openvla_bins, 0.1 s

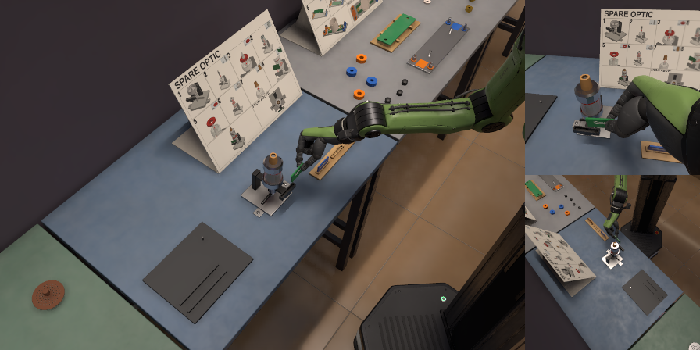R 103 -27 1301, -36 82 45, -67 -56 49, 0, tips 15 39 124, 17 52 125, 6 45 63, -10 42 56. Base. Camera 1157, 0 -61 -79

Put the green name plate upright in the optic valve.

123 134 130 129 128 127 0 128 128 128 128 128 128 128 128 128 128 128 128 128 128 128
